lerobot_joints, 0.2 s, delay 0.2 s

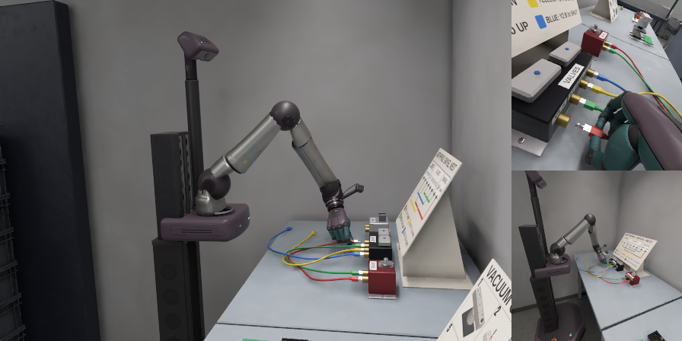R joints 3 49 34 104 102 -72 -5, 530 43 26, 32 -6 -95, -4 -100 5, 3, tips 18 34 106, 18 57 107, 7 45 63, -10 43 55, -22 42 50. Torso joints 689. Base. Camera 602 -1560 510, -24 96 -13, 97 23 -5
{"j1.pos": 3.2, "j2.pos": 49.4, "j3.pos": 34.1, "j4.pos": 104.5, "j5.pos": 101.8, "j6.pos": -72.3, "j7.pos": -5.1, "grip.pos": 3, "thumb_x.pos": 17.8, "thumb_y.pos": 33.6, "thumb_z.pos": 106.3, "index_x.pos": 18.5, "index_y.pos": 57.4, "index_z.pos": 107.0, "middle_x.pos": 6.8, "middle_y.pos": 45.5, "middle_z.pos": 62.6, "ring_x.pos": -10.5, "ring_y.pos": 43.4, "ring_z.pos": 55.4, "little_x.pos": -22.1, "little_y.pos": 42.1, "little_z.pos": 50.5, "t1.pos": 689.1, "forward.pos": 0.0, "left.pos": 0.0, "turn_left.pos": 0.0}

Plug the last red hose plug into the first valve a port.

{"j1.pos": 3.2, "j2.pos": 49.8, "j3.pos": 34.0, "j4.pos": 103.8, "j5.pos": 101.7, "j6.pos": -72.3, "j7.pos": -5.6, "grip.pos": 0, "thumb_x.pos": 18.6, "thumb_y.pos": 42.6, "thumb_z.pos": 100.5, "index_x.pos": 19.6, "index_y.pos": 49.0, "index_z.pos": 103.0, "middle_x.pos": 6.8, "middle_y.pos": 45.5, "middle_z.pos": 62.7, "ring_x.pos": -10.7, "ring_y.pos": 43.7, "ring_z.pos": 55.3, "little_x.pos": -21.5, "little_y.pos": 41.7, "little_z.pos": 51.1, "t1.pos": 689.1, "forward.pos": 0.1, "left.pos": 0.0, "turn_left.pos": 0.0}
